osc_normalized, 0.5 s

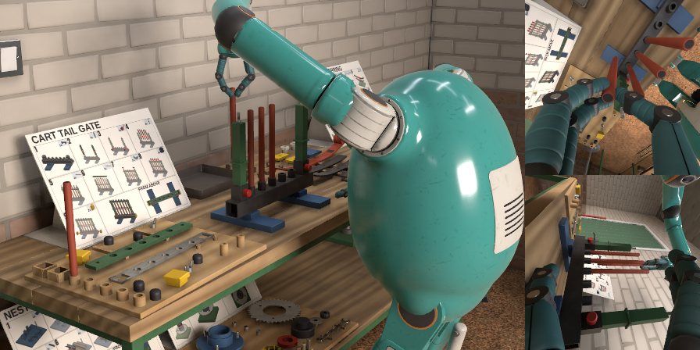R 287 -174 962, 23 95 21, -24 -16 96, 126, tips 0 -75 146, 12 74 147, -12 74 147. L 488 70 1193, 5 2 -100, -85 -52 -5, 1, tips 0 10 144, 12 -12 146, -12 -6 145. Base. Camera -721 1568 1523, 58 -77 -28, -80 -60 -1

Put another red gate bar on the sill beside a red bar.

[0.000, 0.000, 0.000, 0.000, 0.000, 0.000, -1.00, 0.000, 0.000, 0.000, 0.000, 0.000, 0.000, 0.000, 0.000, 0.000, -0.011, -0.536, 0.001, 0.000, 0.000, 0.000, 1.00, 0.000, 0.000, 0.000, 0.000, 0.000, 0.000, 0.000, 0.000, 0.000, 0.000, 0.000, 0.000]
